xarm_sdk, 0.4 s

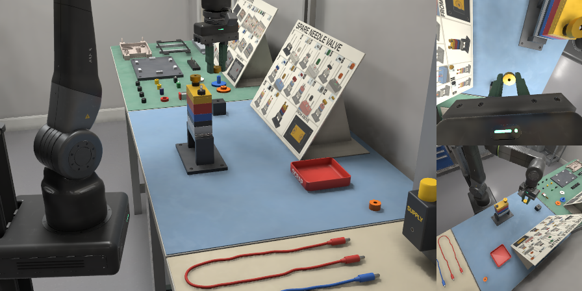R 414 255 191, -1 -1 -100, -88 -47 2, 26. Base. Camera 363 -1150 598, 3 91 -41, 100 -4 -1
arm.set_servo_cartesian([413.6, 254.5, 191.0, 179.1, -0.1, -61.8])
arm.set_gripper_position(201)
base.move(0.0, 0.0, 0.0)

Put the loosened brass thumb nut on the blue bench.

arm.set_servo_cartesian([424.2, 286.9, 147.8, 179.2, 0.1, -73.8])
arm.set_gripper_position(155)
base.move(-0.1, 0.1, 0.0)
